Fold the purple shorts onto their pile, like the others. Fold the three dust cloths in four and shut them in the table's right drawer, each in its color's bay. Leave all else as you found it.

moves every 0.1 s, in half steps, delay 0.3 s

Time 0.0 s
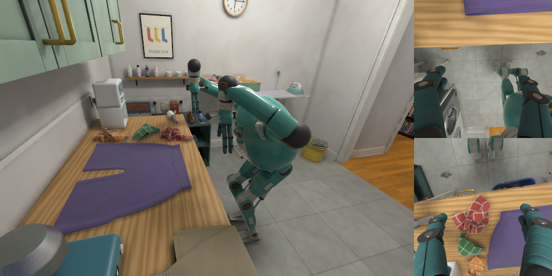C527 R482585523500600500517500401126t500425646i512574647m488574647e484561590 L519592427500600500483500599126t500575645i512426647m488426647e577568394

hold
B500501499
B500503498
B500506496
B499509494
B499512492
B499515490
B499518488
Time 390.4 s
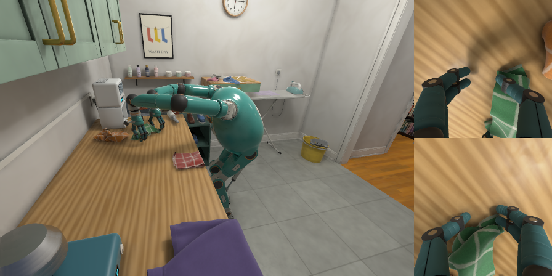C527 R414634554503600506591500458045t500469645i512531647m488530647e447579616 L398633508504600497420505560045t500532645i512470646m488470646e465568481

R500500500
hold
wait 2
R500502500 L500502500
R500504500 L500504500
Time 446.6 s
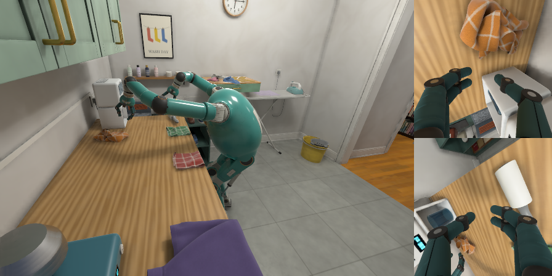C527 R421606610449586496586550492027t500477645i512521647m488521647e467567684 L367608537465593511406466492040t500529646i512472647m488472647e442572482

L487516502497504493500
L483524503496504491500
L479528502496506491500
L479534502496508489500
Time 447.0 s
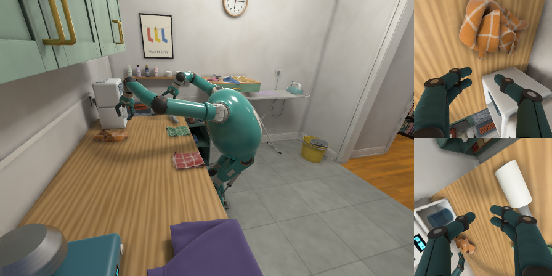C527 R421606610449586496586550492027t500477645i512521647m488521647e467567684 L366609537466594511406467493040t500529646i512472647m488472647e441572483

L480538500494508487500
L480542500493508484500
L482542499494508487500
L486542497496506491500
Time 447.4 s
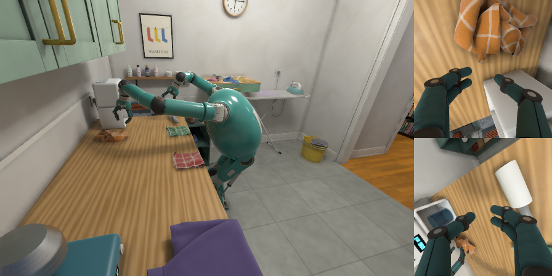C527 R421606610449586496586550492027t500477645i512521647m488521647e467567684 L362617538476597508403476500040t500529646i512472647m488472647e437575492

L489542494497502495500
L493542495
L495538495
L497530493
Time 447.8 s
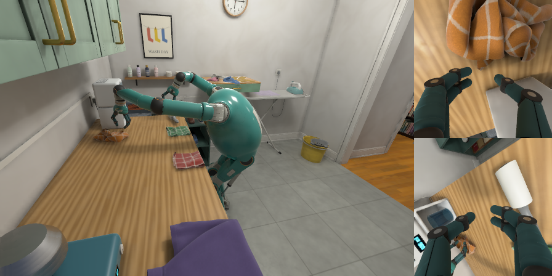C527 R421606610449586496586550492027t500477645i512521647m488521647e467567684 L359625537484599506401484505040t500529646i512472647m488472647e434578500

L499524494
hold
L500504498
hold
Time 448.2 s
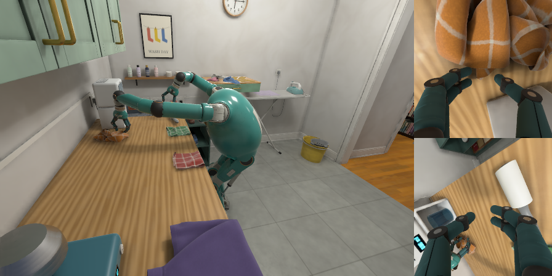C527 R421606610449586496586550492027t500477645i512521647m488521647e467567684 L358634536484599506401484505040t500529646i512472647m488472647e434583499

hold
Lt500495500i500504500m500504500
L500502498i500505500m500505500
Lt500495500i500505500m500505500
L498502498t500495500i500505500m500505500
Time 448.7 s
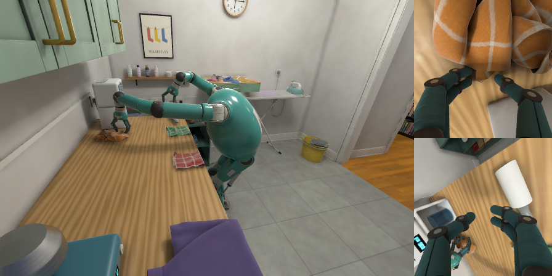C527 R421606610449586496586550492027t500477645i512521647m488521647e467567684 L358634536484599506401484505040t500529646i512472647m488472647e434583499

L498502498t500495500i500505500m500505500
L500504498t500495500i500505500m500505500
Lt500495500i500505500m500505500
Lt500495500i500505500m500505500
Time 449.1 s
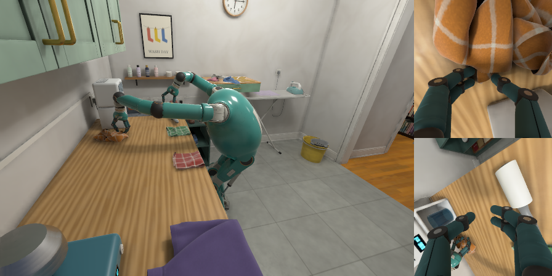C527 R421606610449586496586550492027t500477645i512521647m488521647e467567684 L358634535484599506401484505027t500522646i512478647m488478647e434583499

Lt500495500i500505500m500505500
L500502500t500495500i500505500m500505500
Lt500495500i500505500m500505500
L498502500t500495500i500505500m500505500
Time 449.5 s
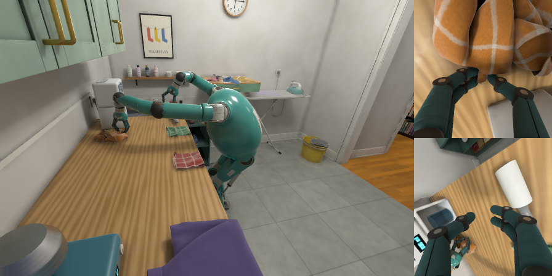C527 R421606610449586496586550492027t500477645i512521647m488521647e467567684 L358635535484599506401484505015t500516646i512484647m488484647e434584498

Lt500495500i500505500m500506500
L500502500t500495500i500505500m500506500
Lt500495500i500505500m500506500
L500502500t500494500i500505500m500506500
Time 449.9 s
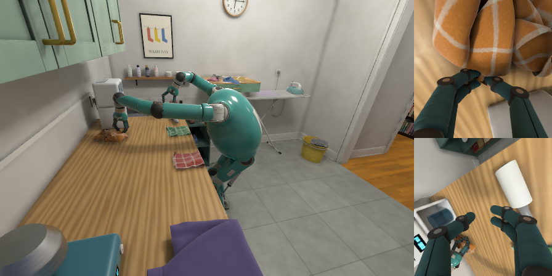C527 R421606610449586496586550492027t500477645i512521647m488521647e467567684 L358635535484599506401484505003t500510646i512490647m488490647e434584498

Lt500493499i500506499m500506499
Lt500498499i500507500
Lt500492497i500506498m500507497
Lt500484492i500511494m500513494
